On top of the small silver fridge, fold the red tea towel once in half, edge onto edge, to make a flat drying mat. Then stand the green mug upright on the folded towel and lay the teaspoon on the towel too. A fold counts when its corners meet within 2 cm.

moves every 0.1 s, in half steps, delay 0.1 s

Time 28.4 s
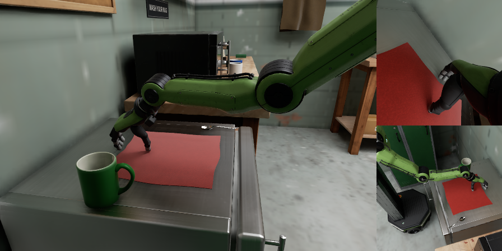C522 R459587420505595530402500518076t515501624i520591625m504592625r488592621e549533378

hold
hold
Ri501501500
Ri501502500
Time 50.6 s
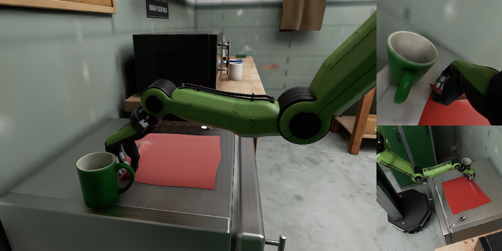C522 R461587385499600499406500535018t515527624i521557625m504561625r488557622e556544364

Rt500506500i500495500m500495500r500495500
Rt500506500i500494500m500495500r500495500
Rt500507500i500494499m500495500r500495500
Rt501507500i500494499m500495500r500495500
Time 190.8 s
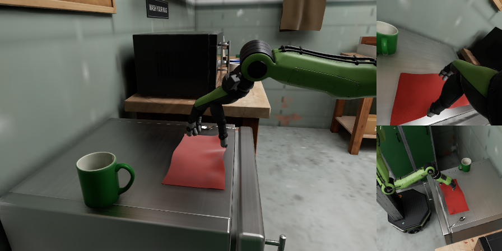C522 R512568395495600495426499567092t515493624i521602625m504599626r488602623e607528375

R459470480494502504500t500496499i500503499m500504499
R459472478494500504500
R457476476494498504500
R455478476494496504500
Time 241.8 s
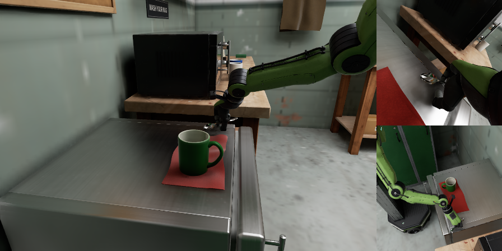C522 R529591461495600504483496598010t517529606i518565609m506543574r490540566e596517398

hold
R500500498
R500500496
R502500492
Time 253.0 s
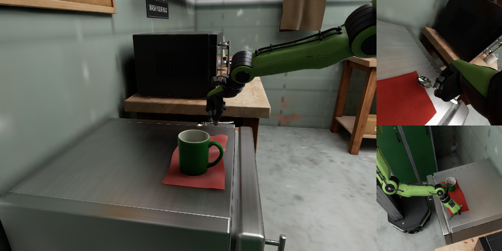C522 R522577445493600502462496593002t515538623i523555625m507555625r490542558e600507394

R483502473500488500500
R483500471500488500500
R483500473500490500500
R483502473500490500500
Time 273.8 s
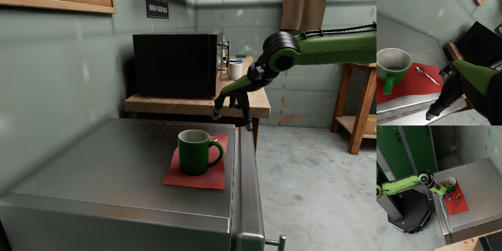C522 R533564414498600503433496574096t515489623i523603625m506606625r490540566e624506389

R523456515504512502500
R523456515504512502500
R524458511504512502500
R526458509504510504500
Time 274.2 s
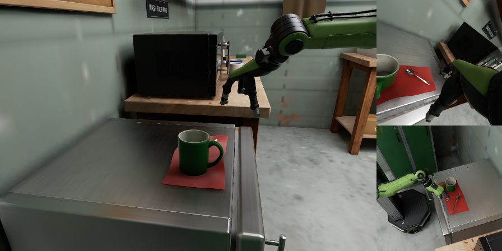C522 R537554417496600506440493580096t515488623i523603625m506606625r490540566e628499397

R526460509504508504500
R526464507504508504500
R524468507504508504500
R522472505504506502500
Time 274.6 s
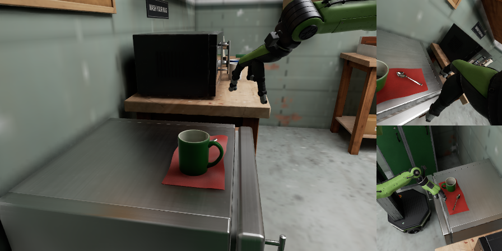C522 R543546419494599509446489583096t515488623i523603625m506606625r490540566e632489406

R514482503502504502500
R504494500
hold
hold
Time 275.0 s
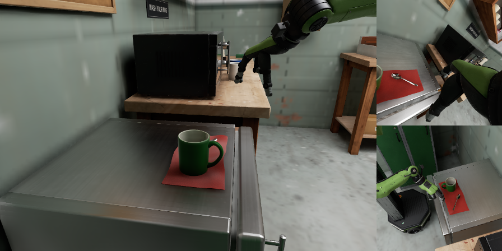C522 R546542420492599511449487585096t515488623i523603625m506606625r490540566e633481411

hold
hold
hold
hold
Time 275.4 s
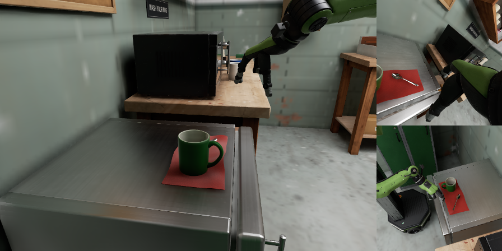C522 R546542420493599511449487585096t515488623i523603625m506606625r490540566e633482411

hold
hold
hold
hold
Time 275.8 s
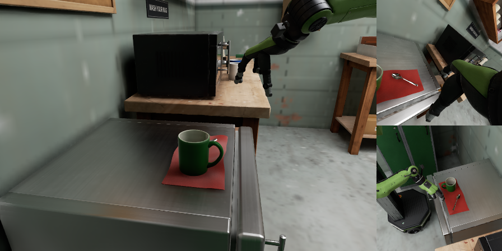C522 R546542420493599511449487585096t515488623i523603625m506606625r490540566e633482411

done
